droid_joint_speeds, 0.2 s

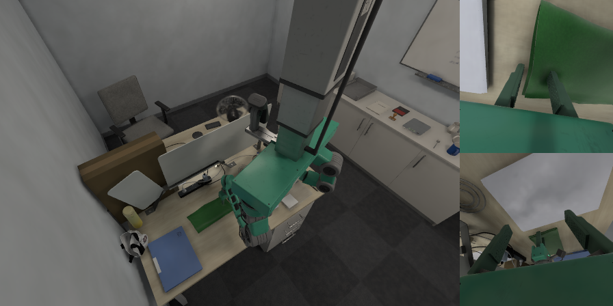R joints -14 -68 47 122 50 -110 -17, 225 -120 889, 11 28 -95, -93 38 0, 104. L joints -29 -21 27 89 34 -119 56, 330 78 755, 2 10 -99, 22 97 10, 44. Torso joints 329. Base. Camera -231 664 2219, 44 -49 -75, -76 -65 -1

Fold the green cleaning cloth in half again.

[0.01, 0.00, 0.00, 0.00, 0.00, -0.01, 0.00, 0.00, 0.00, 0.02, -0.02, -0.03, -0.02, 0.04, -0.02, 0.57, -0.001, 0.000, 0.000, 0.00]
